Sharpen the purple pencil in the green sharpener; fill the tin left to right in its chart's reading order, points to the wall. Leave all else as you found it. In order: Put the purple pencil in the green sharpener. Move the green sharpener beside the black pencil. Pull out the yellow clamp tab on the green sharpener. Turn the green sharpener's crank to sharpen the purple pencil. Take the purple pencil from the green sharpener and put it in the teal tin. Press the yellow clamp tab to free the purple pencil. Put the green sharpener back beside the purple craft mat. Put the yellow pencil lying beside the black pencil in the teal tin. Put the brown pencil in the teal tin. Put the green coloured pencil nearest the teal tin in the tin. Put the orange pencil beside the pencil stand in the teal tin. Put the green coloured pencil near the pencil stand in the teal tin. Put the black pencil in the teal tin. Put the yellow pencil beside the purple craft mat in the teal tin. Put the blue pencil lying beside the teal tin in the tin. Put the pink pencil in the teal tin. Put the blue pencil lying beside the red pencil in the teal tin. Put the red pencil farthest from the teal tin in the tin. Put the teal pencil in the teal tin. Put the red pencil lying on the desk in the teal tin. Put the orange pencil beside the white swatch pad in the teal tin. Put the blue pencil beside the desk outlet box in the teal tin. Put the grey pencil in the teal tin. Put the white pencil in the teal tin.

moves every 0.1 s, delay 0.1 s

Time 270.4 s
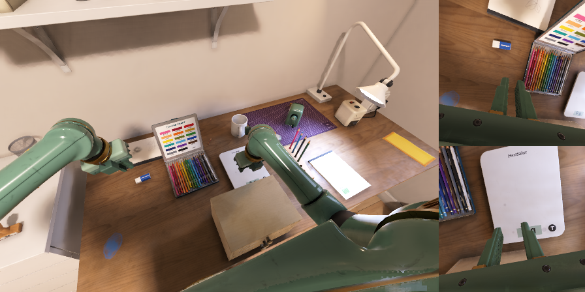C550 R528649346491597521592500540030e575613280 L427625332507595529589481540013e389578252 E478550

R523495493
hold
hold
R500500500
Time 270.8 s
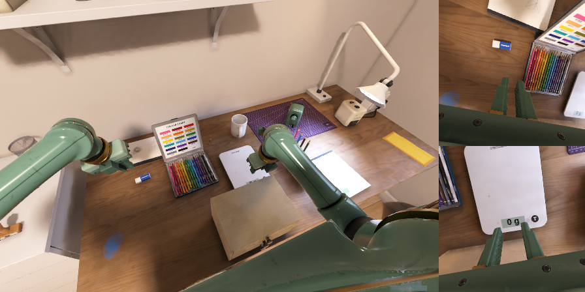C550 R536647343491598520592500540030e583612276 L427625332507595529589481540013e389578252 E478550

hold
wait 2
R501500500
hold
hold
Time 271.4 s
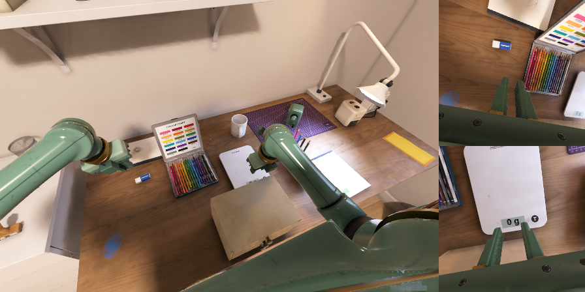C550 R536647343492598520592500540030e583612277 L427625332507595529589481540013e389578252 E478550

hold
hold
hold
hold
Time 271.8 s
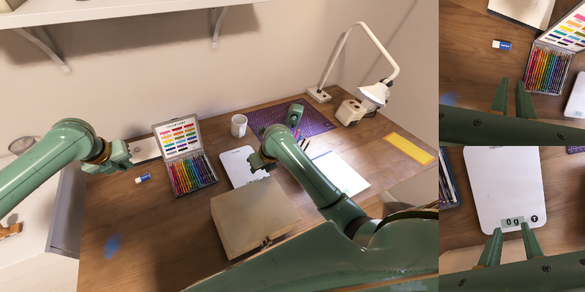C550 R536648343492598520592500540030e583612277 L427625332507595529589481540013e389578252 E478550

hold
hold
hold
hold
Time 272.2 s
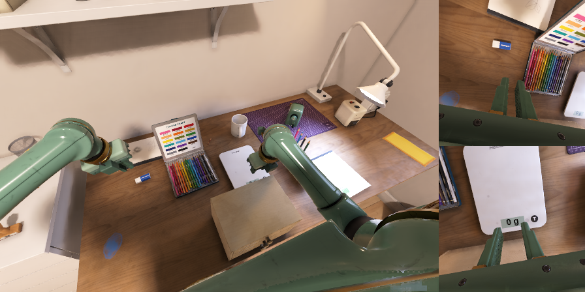C550 R536648343492598520592500540030e583612277 L427625332507595529589481540013e389578252 E478550

done
